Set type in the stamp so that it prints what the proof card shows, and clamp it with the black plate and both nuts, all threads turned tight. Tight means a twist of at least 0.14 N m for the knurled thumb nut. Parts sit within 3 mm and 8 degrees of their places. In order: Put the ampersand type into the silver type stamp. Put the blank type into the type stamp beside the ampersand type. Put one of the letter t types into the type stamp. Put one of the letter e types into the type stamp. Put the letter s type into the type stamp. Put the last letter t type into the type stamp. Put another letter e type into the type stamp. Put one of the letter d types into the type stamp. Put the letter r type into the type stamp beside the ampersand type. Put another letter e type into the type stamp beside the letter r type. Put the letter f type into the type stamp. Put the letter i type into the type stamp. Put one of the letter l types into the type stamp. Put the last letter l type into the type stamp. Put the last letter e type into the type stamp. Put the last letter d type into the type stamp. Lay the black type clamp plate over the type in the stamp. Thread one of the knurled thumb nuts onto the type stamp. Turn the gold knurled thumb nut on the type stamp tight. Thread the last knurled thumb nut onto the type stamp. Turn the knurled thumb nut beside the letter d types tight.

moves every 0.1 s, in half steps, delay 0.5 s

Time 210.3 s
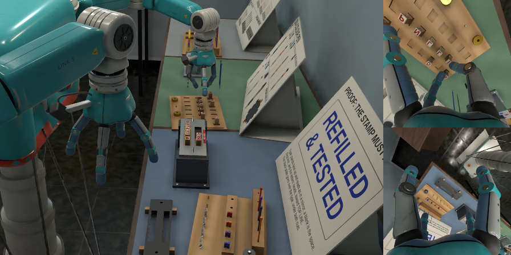C529 R467606417500600500508500600126t500427623i572500623m500572623r428500623e422566363 L511653593500600500400500492015t500514624i596500609m500486623r409500613e453588635

L498508502
L497520506
L497520506
L498514502
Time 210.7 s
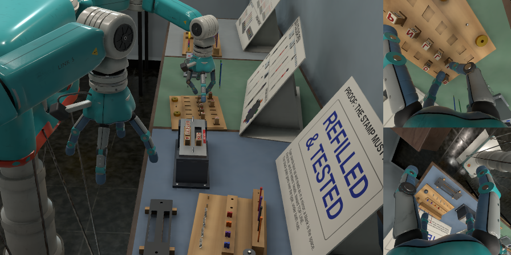C529 R467606417500600500508500600126t500427623i572500623m500572623r428500623e422566363 L511655593500600499400500492015t500514624i596500609m500486623r410500613e453588635

hold
hold
L498496502
hold
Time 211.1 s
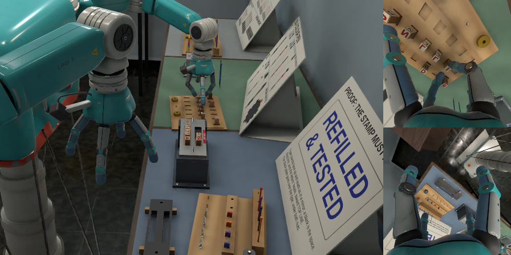C529 R467606417500600500508500600126t500427623i572500623m500572623r428500623e422566363 L510658593500600500400500492019t500516624i596500609m500484623r409500613e453589635

Lt500495500m500504500r494500495
L498498500t500494500m500505500
Lt500494500m500505500
Lt500494500m500506500
Lt500498499m500502499
Lt500495497i499500501m500507496r501500500
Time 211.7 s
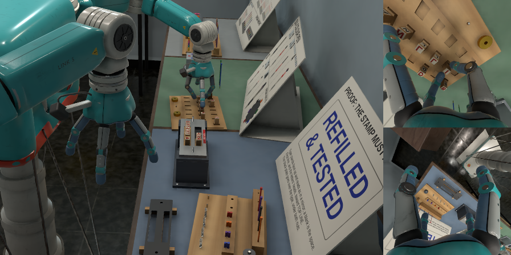C529 R467606417500600500508500600126t500427623i572500623m500572623r428500623e422566363 L510660593500600499400500492019t500516624i596500609m500484623r409500613e453590635

Lt500492495i496500503m500512493r503500503
Lt500490494i495500504m500514492r505500504
Li495500504r505500504
Li495500504m500514492r505500504
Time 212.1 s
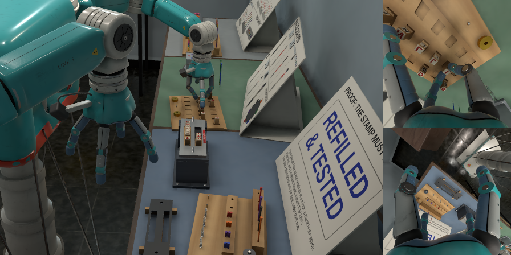C529 R467606417500600500508500600126t500427623i572500623m500572623r428500623e422566363 L510660593500600499400500492009t500510624i596500609m500488624r404500609e453590635

L498494502i495500504r505500504
Li494500504r506500504
L498492502502500500500
L500476500i494500504r506500504
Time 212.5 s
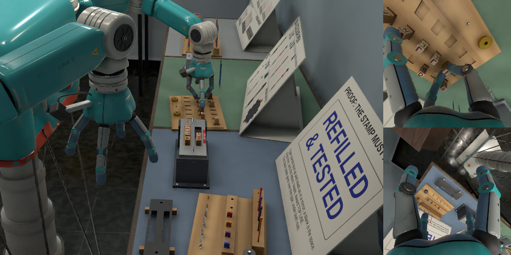C529 R467606417500600500508500600126t500427623i572500623m500572623r428500623e422566363 L510660593500600500400500492007t500509623i592500612m500489623r408500612e453590635

L500454500500498500500i494500504r506500503
L498426498500484502500i494500503r506500503
L497408493499464504500i494500503r504500502
L497410475501440504500i494500503r504500502
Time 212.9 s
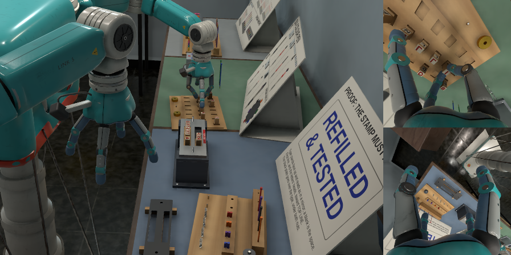C529 R467606417500600500508500600126t500427623i572500623m500572623r428500623e422566363 L510659594500600500400500492007t500509623i588500615m500489623r415500617e453590635

L498422455501422506500
L498446435500414508500
L496464422502410509500
L498480416504410509500
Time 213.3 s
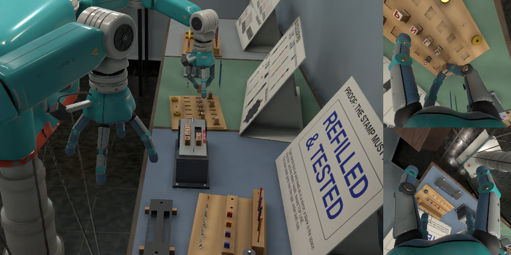C529 R467606417500600500508500600126t500427623i572500623m500572623r428500623e422566363 L510648593499600500401499483007t500509623i581500619m500489623r421500620e452586636

L498488414504410509500
L496494414504410509500
L496494414506412509500
L498494412508410510500
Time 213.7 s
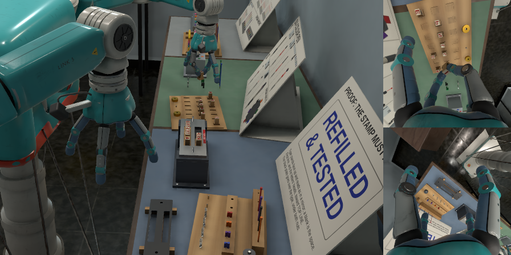C529 R467606417500600500508500600126t500427623i572500623m500572623r428500623e422566363 L510633580494600499433495426007t500509623i577500621m500489623r423500622e459582630

L498496412510410510500e541496436
L498498414510412510500
L498496416510412510500
L496498416512410510500
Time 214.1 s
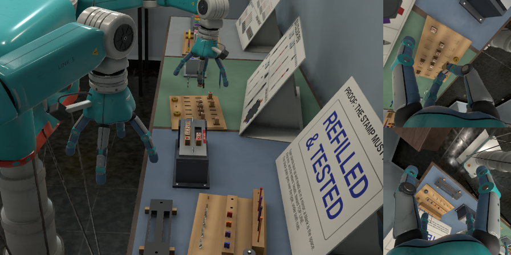C529 R467606417500600500508500600126t500427623i572500623m500572623r428500623e422566363 L509632563489599497486495401007t500509623i577500621m500489623r424500622e467583622

L498496414514410511500
L496496412516412511500
L496496412516416511500
L495502407515428509500
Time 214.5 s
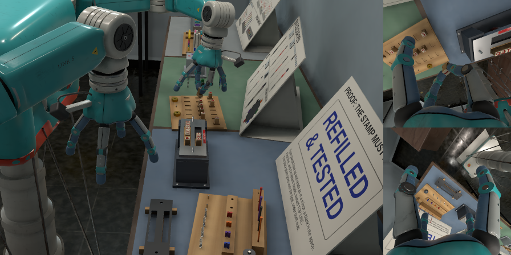C529 R467606417500600500508500600126t500427623i572500623m500572623r428500623e422566362 L509632542483598495557506418007t500509623i577500621m500489623r424500622e478583604

L495510406511442508500
L495520428507466505500
L498524455
L500514480500498498500
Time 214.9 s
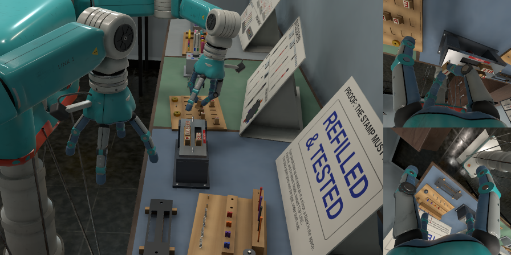C529 R467606417500600500508500600126t500427623i572500623m500572623r428500623e422566362 L509632523478597494594519471007t500509623i577500621m500489623r424500622e483582588

hold
hold
L498496502
L498498500
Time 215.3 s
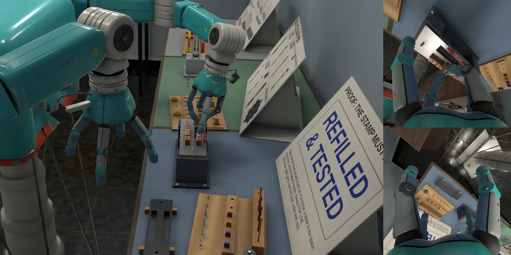C529 R467606417500600500508500600126t500427623i572500623m500572623r428500623e422566362 L508636507475597493597525499007t500509623i577500621m500489623r424500622e485584573

L499506496
L500514492
L499514494
L501508496
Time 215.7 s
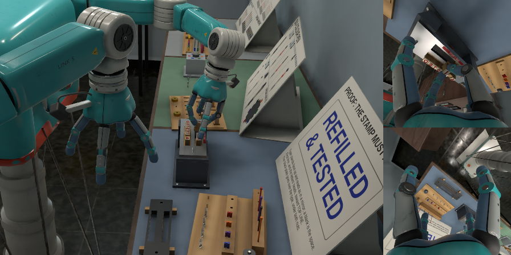C529 R467606417500600500508500600126t500427623i572500623m500572623r428500623e422566362 L508637506476597493597524499007t500509623i577500621m500489623r424500622e485585572

L504502499
L506500499499500496500
L502498498500500488500
L494500499500498480500
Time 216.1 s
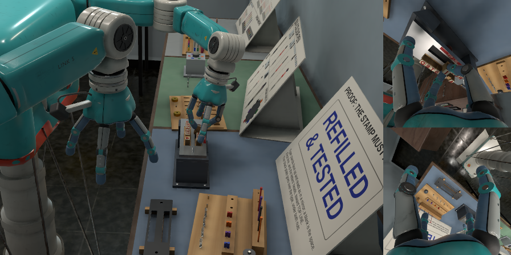C529 R467606417500600500508500600126t500427623i572500623m500572623r428500623e422566362 L509640505476597493597524499007t500509623i577500621m500489623r424500622e485586571

L493500497500498478500
L493500497499500482500
L493498495500500488500
L494498497500500492500
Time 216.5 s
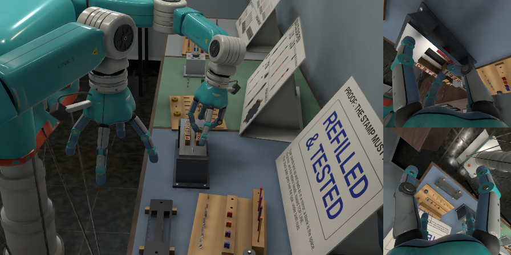C529 R467606417500600500508500600126t500427623i572500623m500572623r428500623e422566362 L510641504478597493598522499007t500509623i577500621m500489623r424500622e485587571

hold
hold
hold
Lt500496498i499500500m500507497
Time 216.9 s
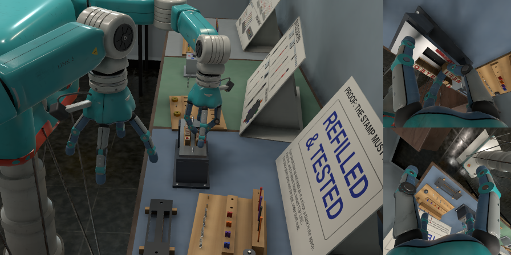C529 R467606417500600500508500600126t500427623i572500623m500572623r428500623e422566362 L509642503493600493600507500007t500509623i577500621m500489623r424500622e485585574

L498496500502500502500t500501500i501500500m500501500
Lt500501500i501500500m500498500
L498496500500500502500t500502500m500497500
Li499500500
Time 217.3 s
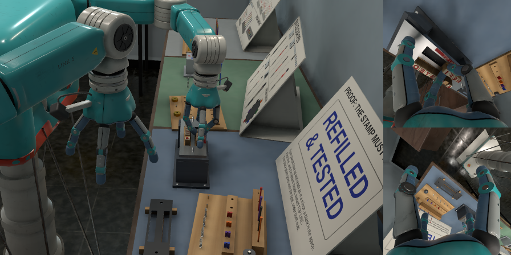C529 R467606417500600500508500600126t500427623i572500623m500572623r428500623e422566362 L508642503495600493600505500007t500509623i577500621m500489623r424500622e485585575

L500494502500500502500
L500488500
L498484498t500501500i505500498r495500498
L498482500t500502500i512500493r488500493
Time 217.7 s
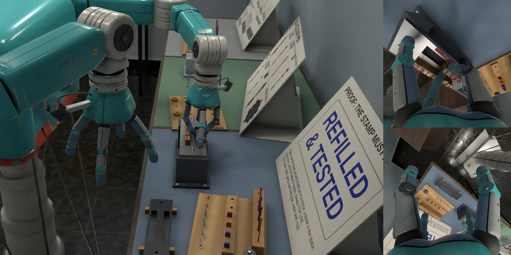C529 R467606417500600500508500600126t500427623i572500623m500572623r428500623e422566362 L508642503494600493600506500011t500512623i577500621m500487623r424500622e485585574

L497480504i514500492r486500491
L497474524i512500492r488500491
L499470549500498498500i509500493r491500493
L502474578i506500495r494500495
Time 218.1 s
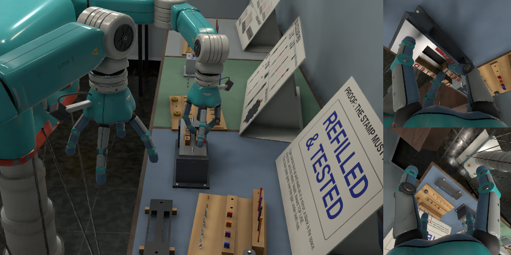C529 R467606417500600500508500600126t500427623i572500623m500572623r428500623e422566362 L508641503493599493600507500013t500513623i577500621m500486623r423500621e485584574

L504482598502498498500r496500497
L504490609502498498500i503500498
L502494608502498498500
L502496610504496499500
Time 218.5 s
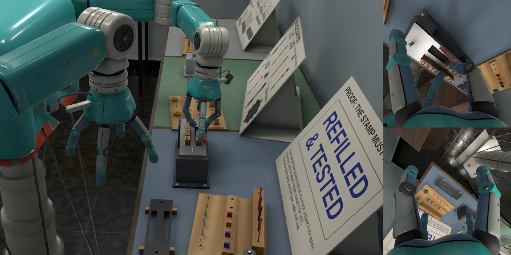C529 R467606417500600500508500600126t500427623i572500623m500572623r428500623e422566362 L508636508493600493600507500015t500514623i592500612m500486623r408500612e484581579

L503496611505496497500
L503496611
L502496610502498498500
L502496610505496497500
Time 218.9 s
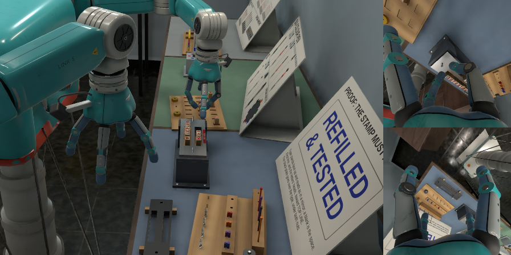C529 R467606417500600500508500600126t500427623i572500623m500572623r428500623e422566362 L509634531495600494600505502015t500514623i596500609m500486623r404500609e480580599

L503498611505496497500
L504514609
L501534602502498498500
L498560575503496496500
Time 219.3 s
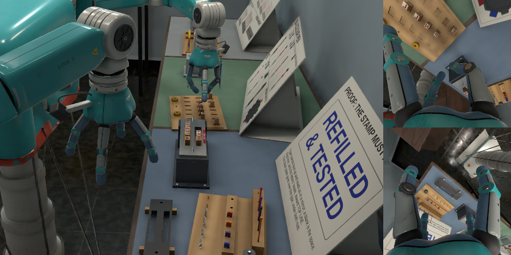C529 R467606417500600500508500600126t500427623i572500623m500572623r428500623e422566362 L510634555497600496600503504015t500514623i596500609m500486623r404500609e470578617

L497576548e483520517
L500572522502500498500
L500554508
L498530500
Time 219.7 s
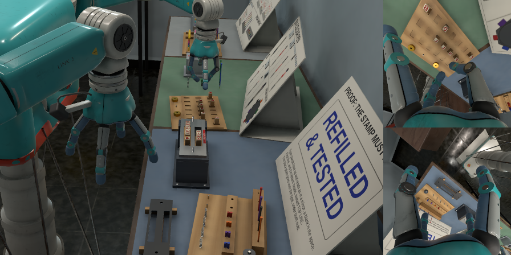C529 R467606417500600500508500600126t500427623i572500623m500572623r428500623e422566362 L511637576499600498600502506015t500514623i596500609m500486623r404500609e462577627

hold
hold
hold
L500510502t500502500m500498500
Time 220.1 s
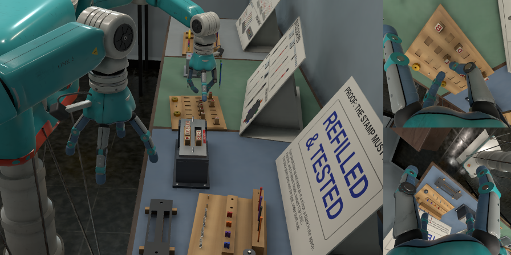C529 R467606417500600500508500600126t500427623i572500623m500572623r428500623e422566362 L511653585500600500600500508015t500514623i596500609m500486623r404500609e457583631

L500524502
L498524500
L498514500
hold
L498498500
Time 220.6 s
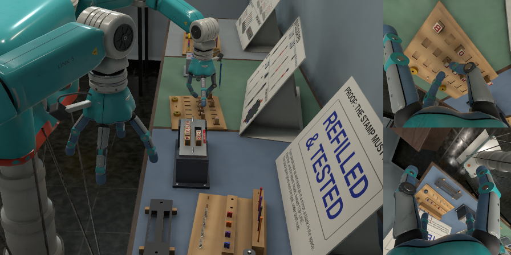C529 R467606417500600500508500600126t500427623i572500623m500572623r428500623e422566362 L511655585500600500600500508015t500514623i596500609m500486623r404500609e458584631

hold
hold
Lt500494500m500505500
L500496500
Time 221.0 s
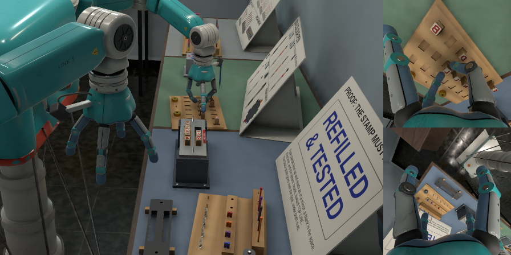C529 R467606417500600500508500600126t500427623i572500623m500572623r428500623e422566362 L511660585500600500600500508019t500516623i596500609m500484623r404500609e458586631

Lt500494500m500505500
Lt500494500m500506500
Lt500498499m500503499
Lt500495496i499500501m500508495r501500501
Lt500492494i496500503m500513492r505500504
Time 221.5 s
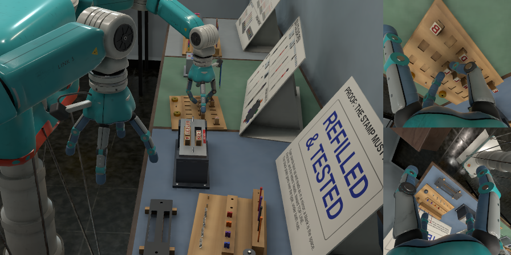C529 R467606417500600500508500600126t500427623i572500623m500572623r428500623e422566362 L511660585500600500600500508012t500512624i596500609m500487623r404500609e458586631

Lt500490494i494500505m500514492
Lt500491495m500513493r505500504
Li495500504r505500504
L498494502i495500504r505500504
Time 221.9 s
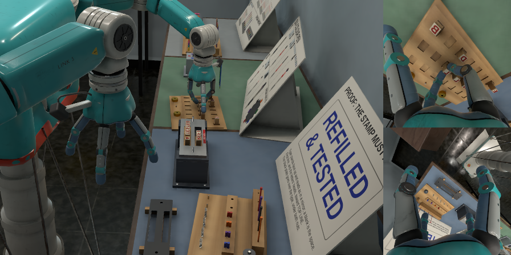C529 R467606417500600500508500600126t500427623i572500623m500572623r428500623e422566362 L511660585500600500600500508009t500510624i596500609m500488624r404500609e458586631

Li494500504r505500504
L498484500i495500504r506500504
L498468500
L500444498i497500502r505500503
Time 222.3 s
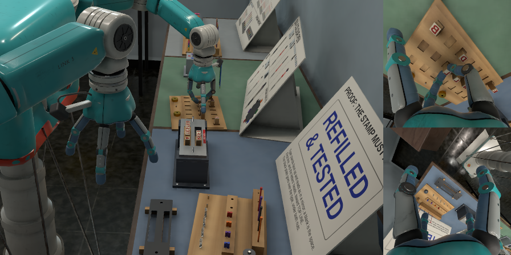C529 R467606417500600500508500600126t500427623i572500623m500572623r428500623e422566362 L511660585500600500600500508007t500510623i591500613m500489623r408500612e458586631

L500420500500500502500i498500501r505500503
L500406488499500506500i499500500r505500503
L497408465499502508500
L495426438498504510500i498500501r503500502
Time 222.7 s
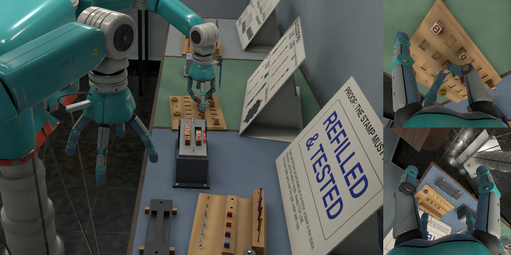C529 R467606417500600500508500600126t500427623i572500623m500572623r428500623e422566362 L511657585500600500600500508007t500510623i585500618m500489623r415500617e458584631

L496452416498504510500i496500502
L498472402496502509500
L500484394496502509500i496500502r500500499
L498492394496502509500e553500426
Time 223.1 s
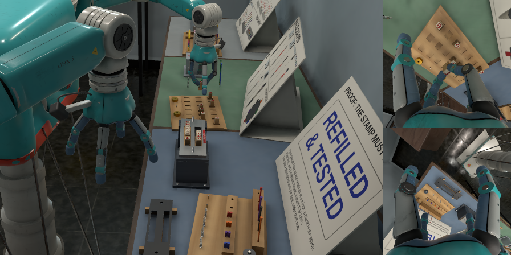C529 R467606417500600500508500600126t500427623i572500623m500572623r428500623e422566362 L511641583498600499600502508007t500510623i582500619m500489623r419500620e457579631

L495498395496504509500e546504427
L495498395496504509500i498500501r503500501
L497496396497502507500
L497498398497502507500
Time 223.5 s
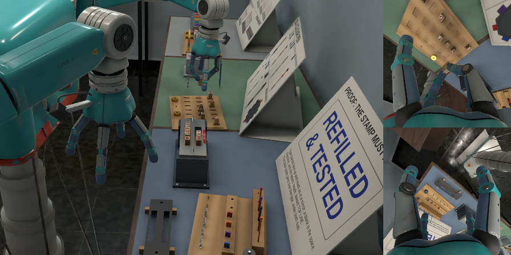C529 R467606417500600500508500600126t500427623i572500623m500572623r428500623e422566362 L511632561490599497599511505007t500510623i579500621m500489623r421500621e469578618

L495498399496504509500
L494500401497502507500
L492506401497502506500
L493514417
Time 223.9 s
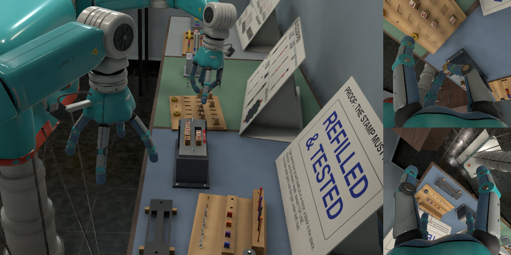C529 R467606417500600500508500600126t500427623i572500623m500572623r428500623e422565362 L510632541483598495599517502007t500510623i577500621m500489623r422500621e477578606

L494522446
L497520473
hold
hold
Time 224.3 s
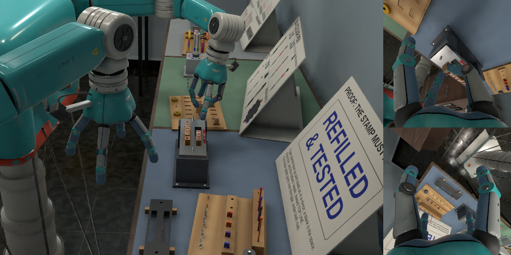C529 R467606417500600500508500600126t500427623i572500623m500572623r428500623e422566362 L509633519477597493597523500007t500510623i576500622m500489623r424500621e483581587

hold
L498506498
L499516496
L499514496
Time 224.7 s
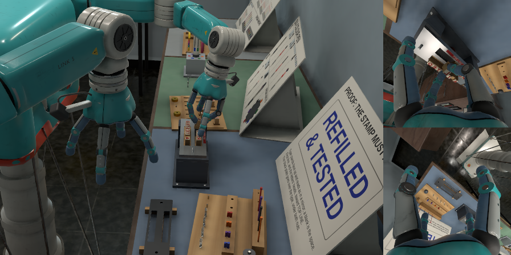C529 R467606417500600500508500600126t500427623i572500623m500572623r428500623e422566362 L509637509476597493597524499007t500510623i576500622m500489623r424500621e485584575

L500508498
L502502500
L504500501501500496500
L500498500500500488500
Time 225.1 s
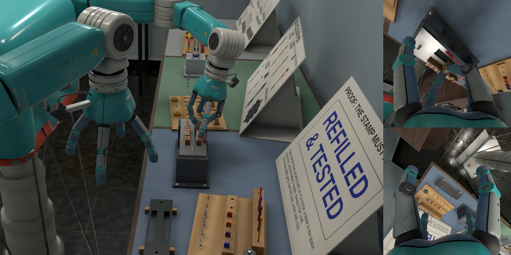C529 R467606417500600500508500600126t500427623i572500623m500572623r428500623e422566362 L509639508476597493597524499007t500510623i576500622m500489623r424500621e485585574

L496498499500498480500
L493500497500498478500
L493502495499500482500
L494500497498500487500
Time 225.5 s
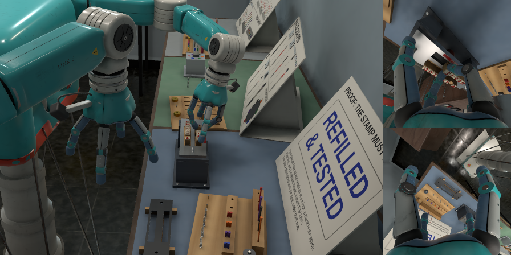C529 R467606417500600500508500600126t500427623i572500623m500572623r428500623e422566362 L509641508477597493597523499007t500510623i576500622m500489623r424500621e485585574

L494498497500500492500
hold
hold
hold
